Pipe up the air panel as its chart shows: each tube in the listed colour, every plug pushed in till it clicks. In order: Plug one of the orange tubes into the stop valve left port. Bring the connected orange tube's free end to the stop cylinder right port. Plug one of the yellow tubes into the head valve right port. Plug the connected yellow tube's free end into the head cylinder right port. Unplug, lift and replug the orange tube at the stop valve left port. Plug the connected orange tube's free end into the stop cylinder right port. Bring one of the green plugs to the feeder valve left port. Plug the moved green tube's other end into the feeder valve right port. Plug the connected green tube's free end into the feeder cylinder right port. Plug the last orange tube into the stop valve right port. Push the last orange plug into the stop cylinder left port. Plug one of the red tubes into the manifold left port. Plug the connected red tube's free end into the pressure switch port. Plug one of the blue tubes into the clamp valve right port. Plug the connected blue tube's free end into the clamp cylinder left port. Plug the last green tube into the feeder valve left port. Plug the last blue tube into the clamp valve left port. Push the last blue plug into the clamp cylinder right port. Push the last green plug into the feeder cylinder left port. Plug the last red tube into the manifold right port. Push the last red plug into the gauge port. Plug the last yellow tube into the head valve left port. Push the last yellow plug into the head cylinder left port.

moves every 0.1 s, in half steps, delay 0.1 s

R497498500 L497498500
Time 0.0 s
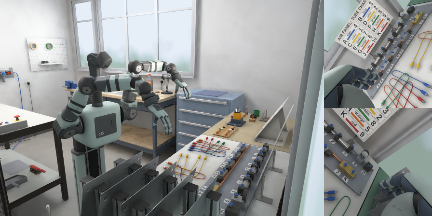C515 R497591490499600500574500432081t513490603i518589604m503590605r489590602e410543513 L530576612500600500426500567081t513510603i518411604m503411605r489410602e455528606

R496494499 L497494500
R496484499e503488500 L497484500e503486500
R496470499e501472498 L496470499e502470497
R496458499e503462500 L496458499e501460498
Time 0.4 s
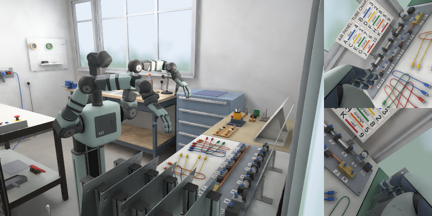C515 R497588490499600500574500432081t513490603i518589604m503590605r489590602e410541513 L530574613500600500426500567081t513510603i518411604m503411605r489410602e455527606

R496450499e504460505 L496448499e500458503
R497450500e504460505 L497448500e502458504
R496452502e503460502 L496452502e502458501
R497456500e503460500 L497456500e503458500
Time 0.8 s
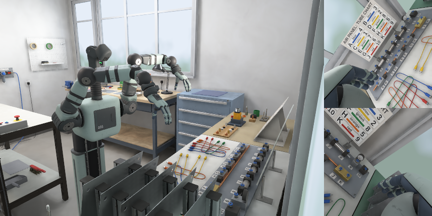C515 R497578490499600500574500432081t513490603i518589604m503590605r489590602e410532514 L530564613500600500426500567081t513510603i518411604m503411605r489410602e455518607

R497456500e503460500 L496456499e501458498
R496458499e503460500 L496458499e501458498
R496458499e503460500 L496456499e503458500
R496458499e503460500 L496458499e503458500
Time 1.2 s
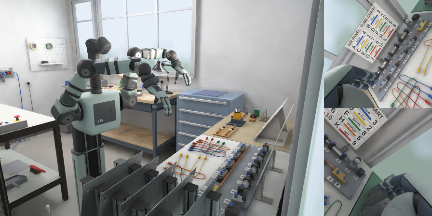C515 R497568490499600500574500432081t513490603i518589604m503590605r489590602e411523514 L530554612500600500426500567081t513510603i518411604m503411605r489410602e455509607

R497458500e503460500 L497458500e503460500
R497460500e503460500 L497458500e503460500
R497466500e502462497 L496466499e504460495
R496478499e502472494 L496478499e506470492
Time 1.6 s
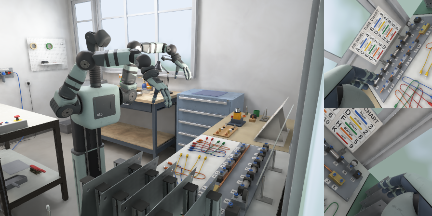C515 R497559490499600499574500432081t513490603i518589604m503590605r489590602e411514514 L530545613500600500426500567081t513510603i518411604m503411605r489410602e455500607

hold
hold
hold
hold
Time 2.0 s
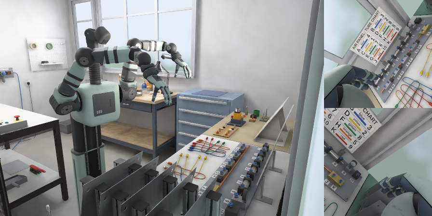C515 R497558490499600500574500432081t513490603i518589604m503590605r489590602e410510513 L530544612500600500426500567081t513510603i518411604m503411605r489410602e455496606

hold
hold
Li499500500m500511500r500504501
Li497500500m500533492r500524499
Li496500500m501548473r501551481
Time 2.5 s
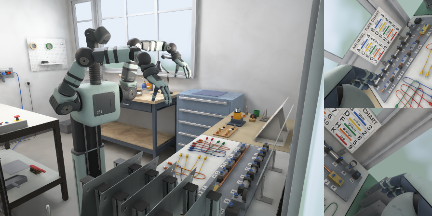C515 R497558490499600500574500432081t513490603i518589604m503590605r489590602e410510513 L530544612500600500426500567081t513510603i518411604m503413605r489411602e455496606

Li496500500m502539461r502550460
Lm502520466r503529456
hold
hold
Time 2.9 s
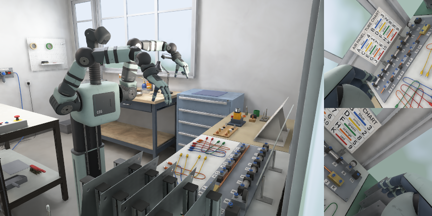C515 R497558490499600500574500432081t513490603i518589604m503590605r489590602e410510513 L530544612500600500426500567061t513510603i513412604m505462569r492466567e455496606

Lr500500497
R489500494504498498500 Lt500498501i500503501
R471506483509496494500 Lt500494501i500506501
R449510468517492491500 Lt500491501i500509501
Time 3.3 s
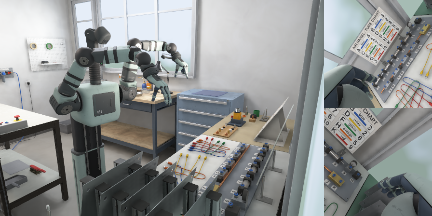C515 R496558489500600501574501433081t513490603i518589604m503590605r489590602e407509508 L530544613500600500426500567058t513510603i513414605m505463563r491466556e455496606

R430514454525488487500 Lt500489501i500510500
R420516446531486483500 Lt500491501i500506499
R417518447532486481500 Lt500494499
R418520450530488480500 Lt500495499i500504499
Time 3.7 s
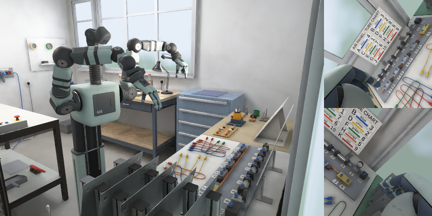C515 R484561482508598518579504439081t513490603i518589604m503590605r489590602e390510491 L529544612500600500426500567041t513498606i513426606m505464563r491466556e455496606

R419522451525494477500 Lt500493499i500507499
R418522450522498471500 Lt500491500i500510500
R416520448521498469500 Lt500490500i500510500
R416520448520500467500 Lt500490500i500505500
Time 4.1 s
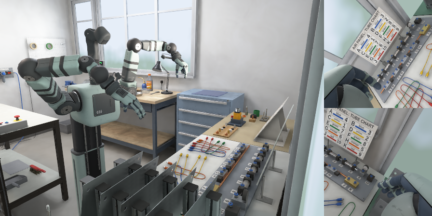C515 R467566471524589538583501445081t513490603i518589604m503590605r489590602e364523474 L530544612500600500426500567030t513491605i513433605m505464563r491466556e456496606

R416522448517504468500 Lt500499500
R416522451513508470500 Lt500490498i501513497m500500498r500500498
R418522452509512469500 Lt499500500i500502500m499500500r500500499
R417524454507516468500 Lt500497499i500502500
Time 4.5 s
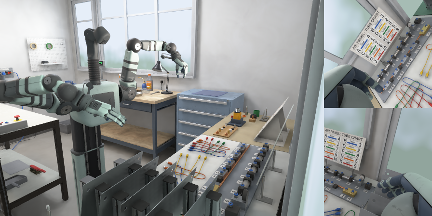C515 R450570461546575547580488442081t513490603i518589604m503590605r489590602e339544469 L529543612500600500426500567018t513483605i513441605m506464562r491466556e456496606

R417524454507516468500 Lt500501500i499495501m500500501r500500501
R418524455504518468500
R418522455499524472500e444614553
R419522458495528476500e457606560
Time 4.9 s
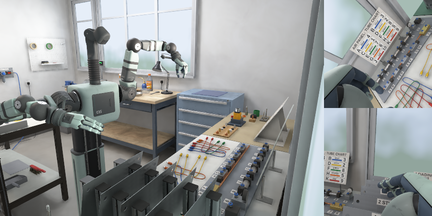C515 R431576449571557541565470430081t513490603i518589604m503590605r489590602e319578478 L529543612500600500426500567016t513481604i513441605m505464563r491466556e456496606

R418524460496530479500e465594566
R424520462494528478500e475582566
R431520465495526481500
R447514474497520485500
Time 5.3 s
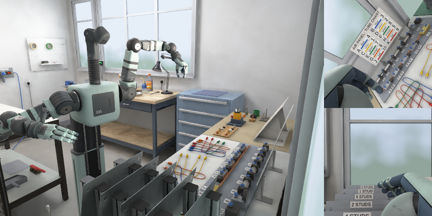C515 R414580439587545522542458420081t513490603i518589604m503590605r489590602e313596493 L529543612500600500426500567016t513481604i513441605m505464563r491466556e456496606

R474506488
R494500498
hold
hold
